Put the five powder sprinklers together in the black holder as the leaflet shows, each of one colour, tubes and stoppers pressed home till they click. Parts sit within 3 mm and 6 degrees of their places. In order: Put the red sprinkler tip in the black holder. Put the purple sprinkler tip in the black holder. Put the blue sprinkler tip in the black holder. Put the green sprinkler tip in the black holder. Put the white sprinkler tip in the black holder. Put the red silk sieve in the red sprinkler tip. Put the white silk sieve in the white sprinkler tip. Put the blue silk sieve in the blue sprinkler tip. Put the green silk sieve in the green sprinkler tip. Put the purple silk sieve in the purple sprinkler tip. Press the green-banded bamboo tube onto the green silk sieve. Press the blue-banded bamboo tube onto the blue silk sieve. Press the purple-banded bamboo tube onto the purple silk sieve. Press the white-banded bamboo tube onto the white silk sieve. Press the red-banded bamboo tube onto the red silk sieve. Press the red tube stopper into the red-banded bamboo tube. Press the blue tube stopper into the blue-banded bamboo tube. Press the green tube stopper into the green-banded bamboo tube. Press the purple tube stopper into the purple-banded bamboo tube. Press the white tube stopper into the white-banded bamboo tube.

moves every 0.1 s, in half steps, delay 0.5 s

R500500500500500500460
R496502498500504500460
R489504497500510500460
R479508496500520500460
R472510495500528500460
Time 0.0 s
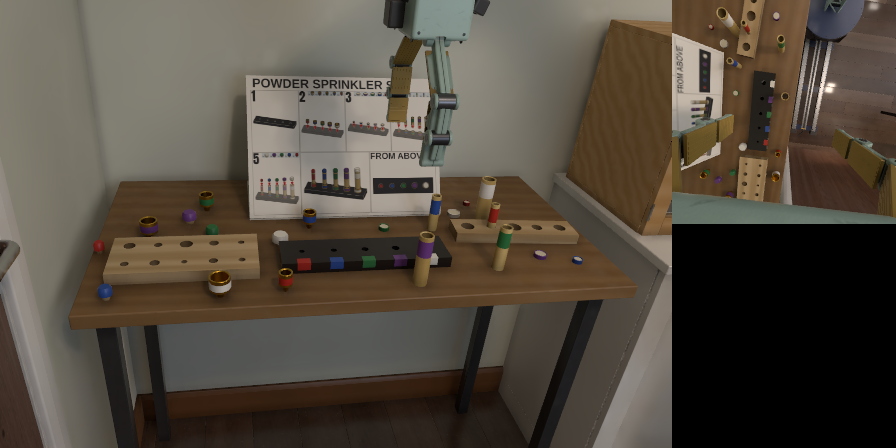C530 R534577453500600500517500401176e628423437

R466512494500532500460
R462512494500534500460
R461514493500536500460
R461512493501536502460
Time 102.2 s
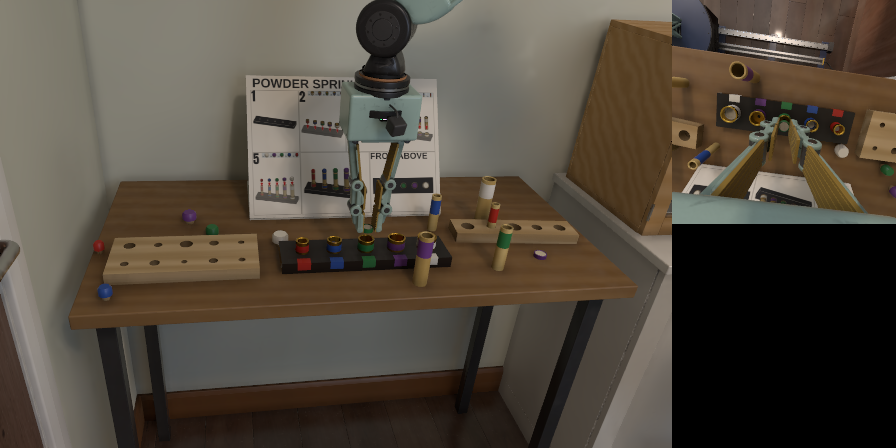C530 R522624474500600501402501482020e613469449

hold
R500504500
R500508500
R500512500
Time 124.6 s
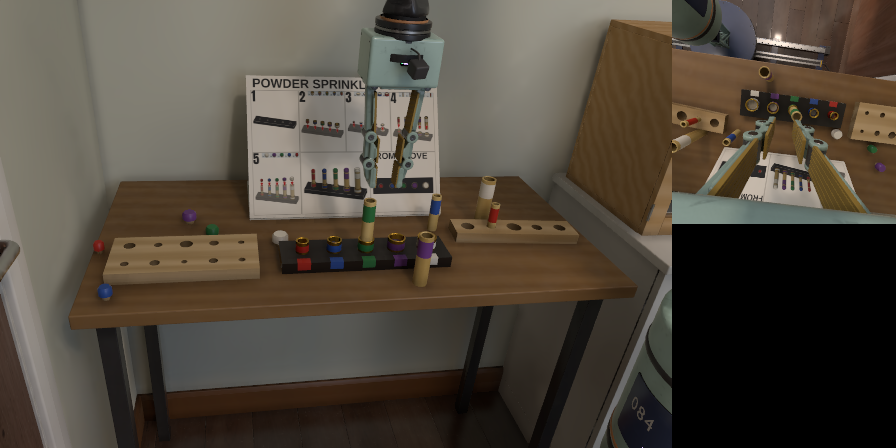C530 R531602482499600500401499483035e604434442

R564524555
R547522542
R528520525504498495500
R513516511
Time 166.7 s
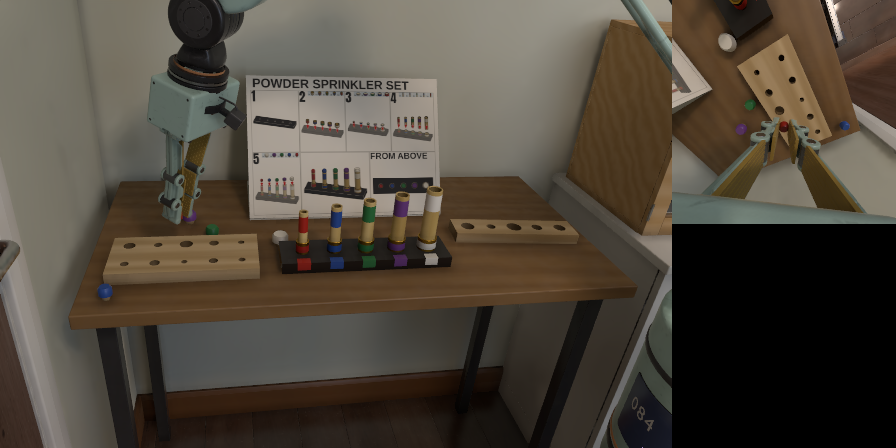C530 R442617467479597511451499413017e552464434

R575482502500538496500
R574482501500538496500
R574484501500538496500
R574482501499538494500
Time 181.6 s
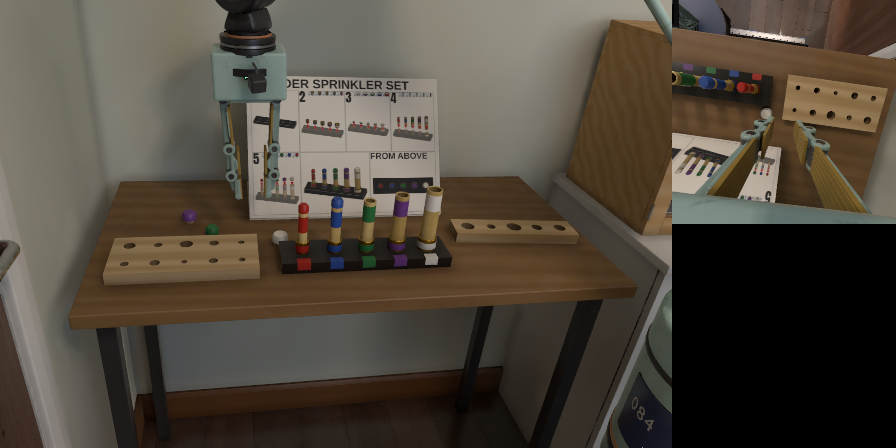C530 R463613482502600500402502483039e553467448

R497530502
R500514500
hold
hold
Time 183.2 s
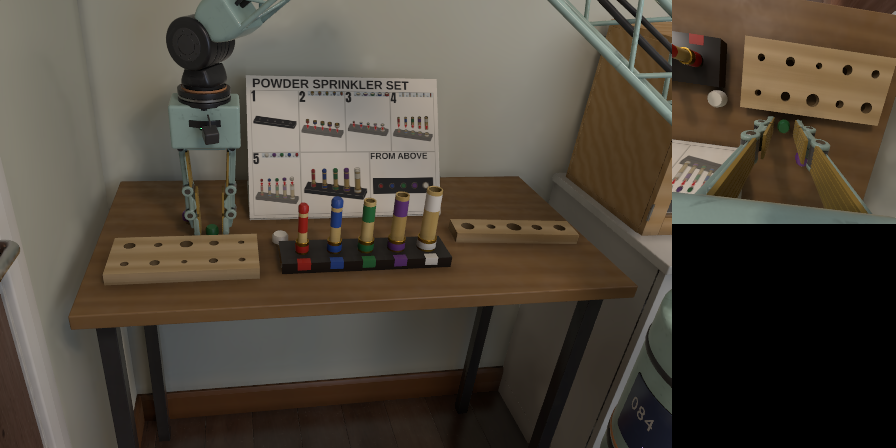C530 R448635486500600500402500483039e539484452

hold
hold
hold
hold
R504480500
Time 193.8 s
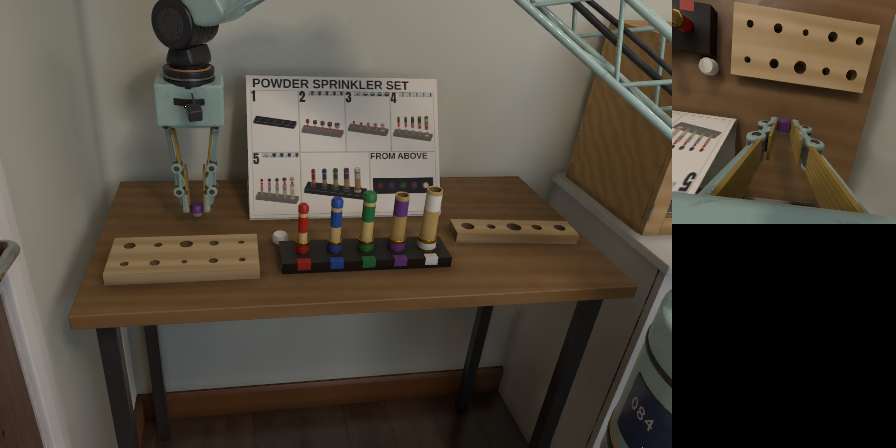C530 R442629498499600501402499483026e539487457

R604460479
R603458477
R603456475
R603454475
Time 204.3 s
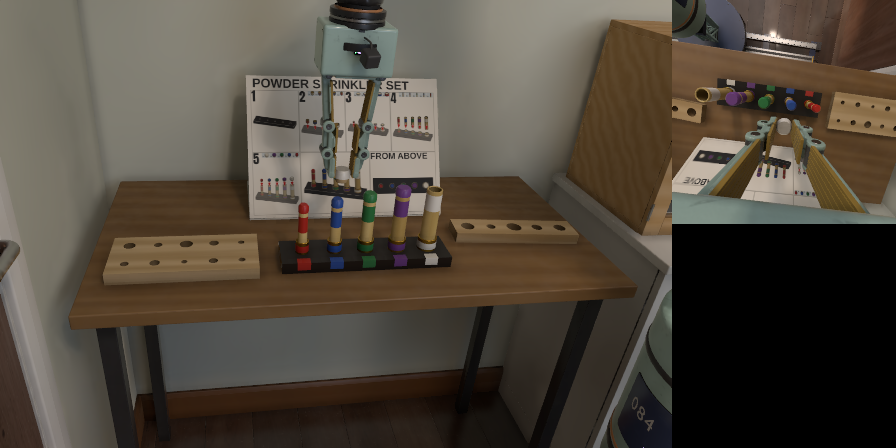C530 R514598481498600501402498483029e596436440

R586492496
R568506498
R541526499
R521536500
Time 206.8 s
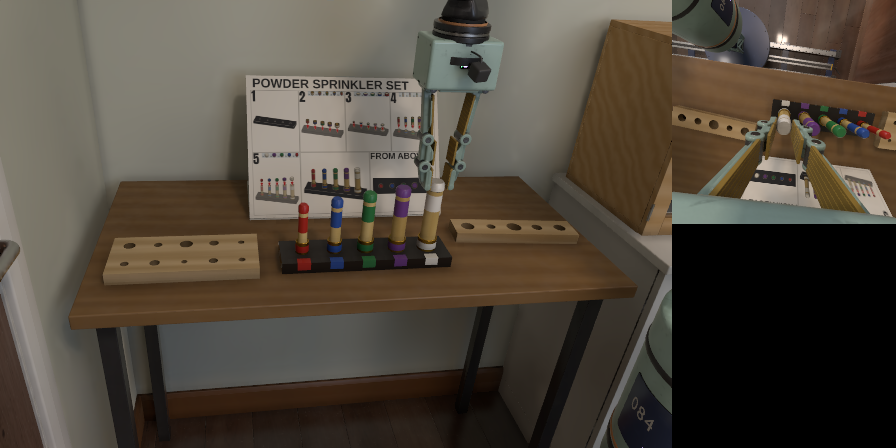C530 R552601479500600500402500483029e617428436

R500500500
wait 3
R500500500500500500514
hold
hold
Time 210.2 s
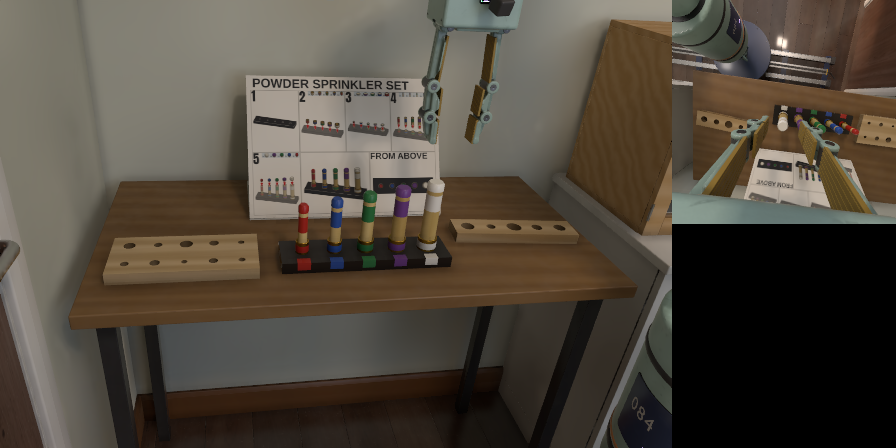C530 R553576472500600500402500483060e635422422

done
